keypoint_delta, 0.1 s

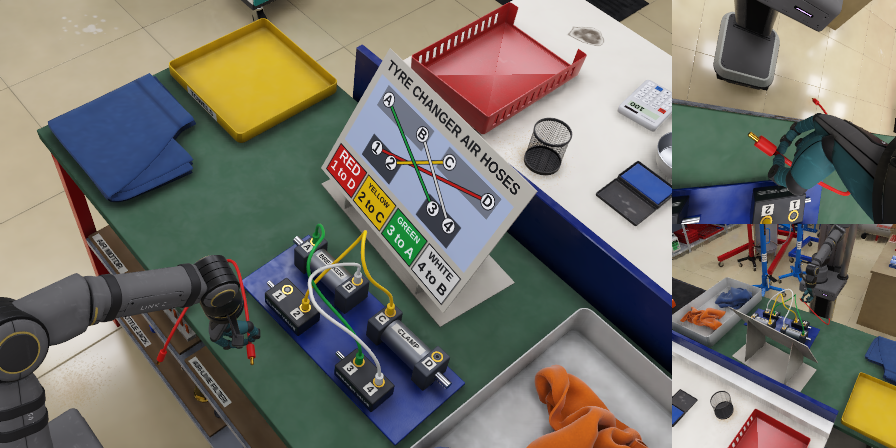R -101 1221 672, 66 74 12, -75 66 7, 0, tips 16 30 91, 18 45 93, 6 38 53. Base. Camera 1315, 3 80 61, 100 -4 0

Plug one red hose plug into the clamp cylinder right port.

R500500500t499508496i499493496m500500500 B500493500
